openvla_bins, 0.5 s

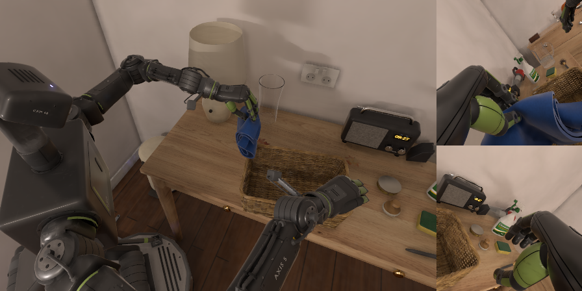R 302 133 660, 43 41 80, 75 -66 -6, 50, tips 15 14 124, 21 79 125, 4 80 125, -12 80 121, -27 82 109. L 106 -92 845, 58 64 50, -78 28 56, 6, tips 16 -32 125, 22 -53 127, 3 -52 128, -12 -48 122, -28 -49 109. Camera 863, -3 -68 -73

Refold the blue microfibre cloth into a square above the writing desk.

81 85 174 149 113 71 133 128 128 128 128 128 128 128 128 128 128 128 128 128 128 128 113 110 154 129 123 133 0 128 128 128 128 128 128 128 128 128 128 128 128 128 128 128
